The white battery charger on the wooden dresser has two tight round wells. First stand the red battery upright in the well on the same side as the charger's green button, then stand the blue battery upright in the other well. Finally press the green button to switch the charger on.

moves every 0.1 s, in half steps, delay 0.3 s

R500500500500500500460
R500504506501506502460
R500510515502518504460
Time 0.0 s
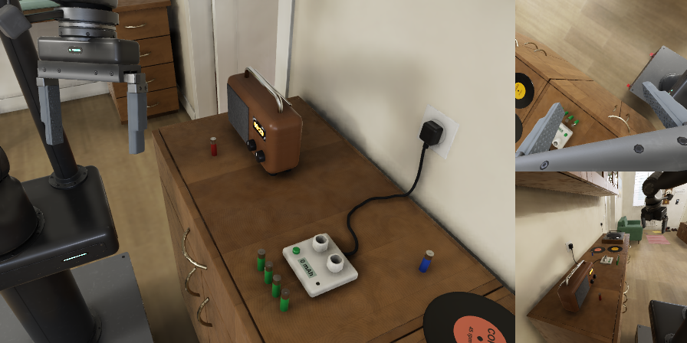C540 R449577354497590457404509526110e352514398

R501520528503534507500
R504530540505548511460
R506538550508558514460
R503540555508562514460
R504540557506564515460
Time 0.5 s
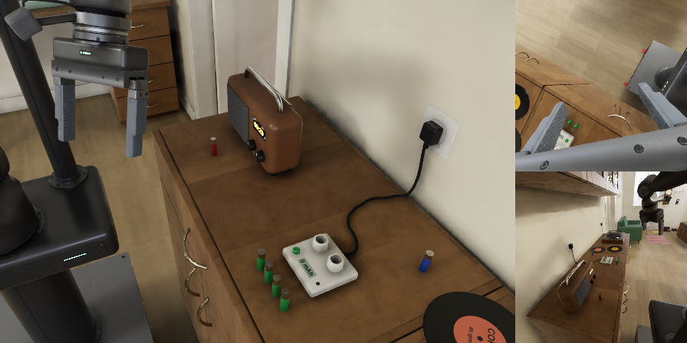C540 R449581359484591461411504546090e360514397

R506540560506564515464
R508540560508564514500
R508538560508564514500
R509538559508566514500
R510538561508566514500
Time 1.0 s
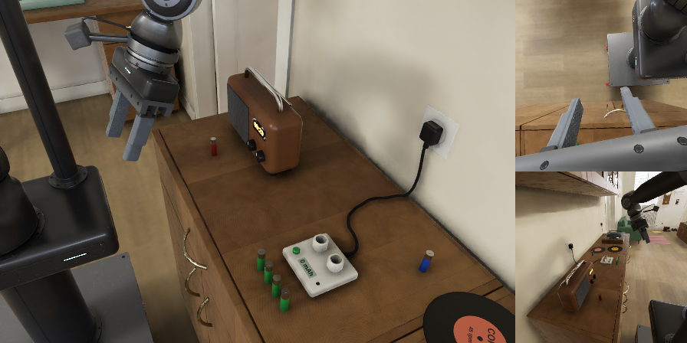C540 R450591374457589484450491586045e379514392

R512538560508564514500
R513538562508564514500
R515540561508566514500
R515538561508566514500
R517538560510566513500
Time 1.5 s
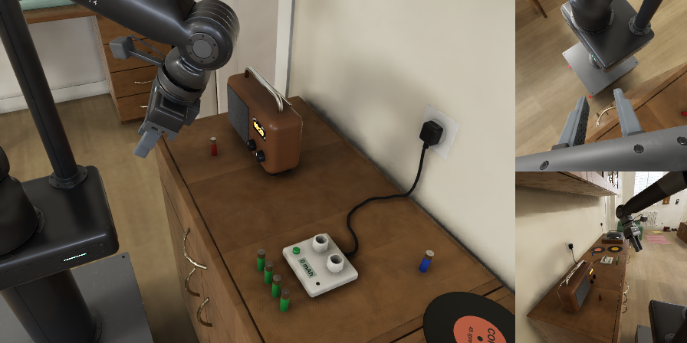C540 R453601390446582518507483598036e391517388

R517538560507564512500
R519538557507564512500
R520538559507566512500
R521538556507566512500
R521538556507566512500
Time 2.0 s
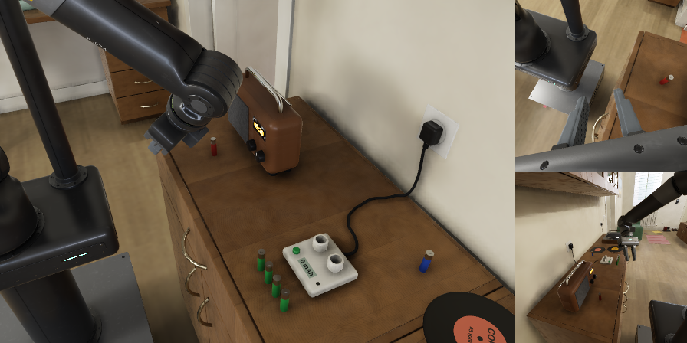C540 R457611405456573552562482577036e396518386

R523538555507566512500
R523538555507566512500
R522538554507564512500
R523538549505564513500
R520536544505558511500
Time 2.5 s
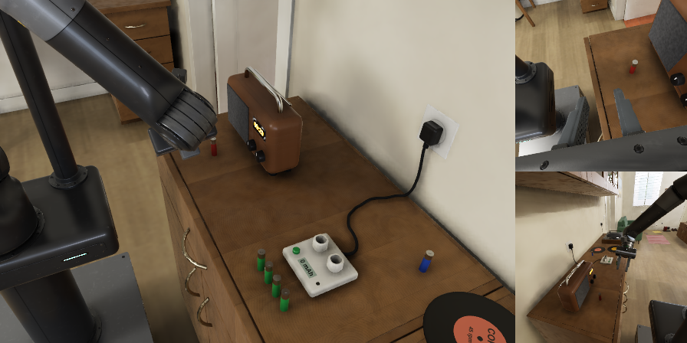C540 R462620419482566573593488534036e395518386

R517530536504550509500
R513522527502538506500
R510514520502526504500
R505508511501516502500
R502504504
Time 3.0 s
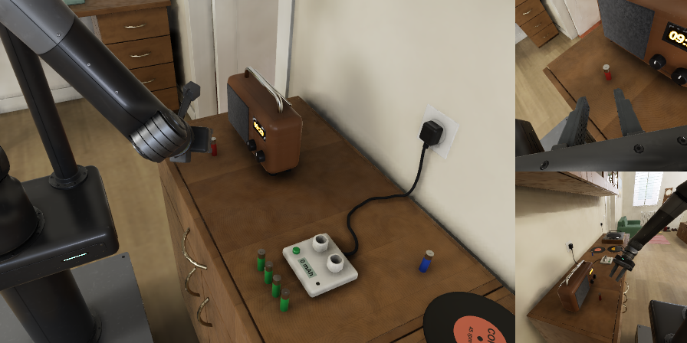C540 R468629430515562577598499482036e393517388

hold
hold
R501500502
R504508514e512504508
R507518527
R513530547
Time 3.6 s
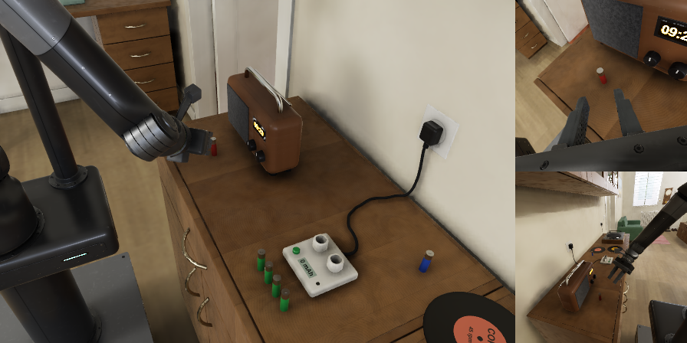C540 R469631432520562576597500475036e392517389

R518538558
R517542562
R515540557
R512534545
R509526537
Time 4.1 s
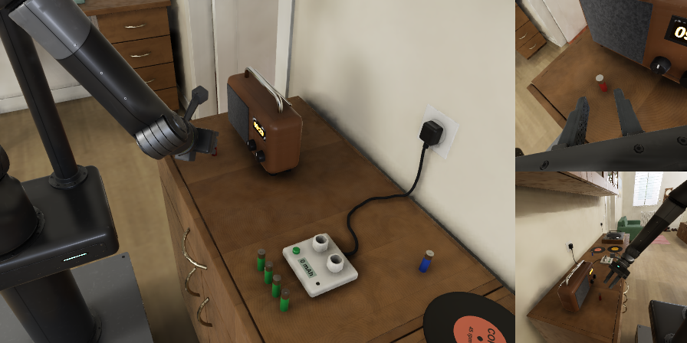C540 R472637442520562576597500475036e402520391

R506518526
R503514518
R501506508
R502502504
hold
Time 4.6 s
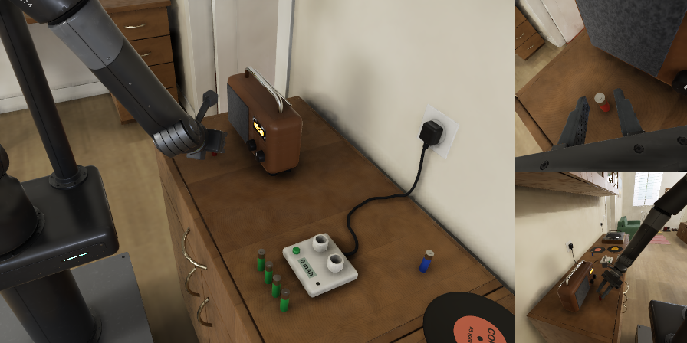C540 R474645452520562576597500475036e411524393

hold
R499500498500500500464
hold
hold
hold
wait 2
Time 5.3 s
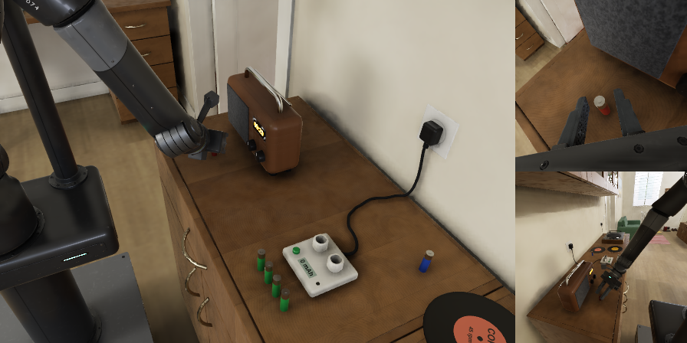C540 R474646453520562576597500475036e411524393

hold
hold
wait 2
R507488491
R517474478
R530458462500506500500
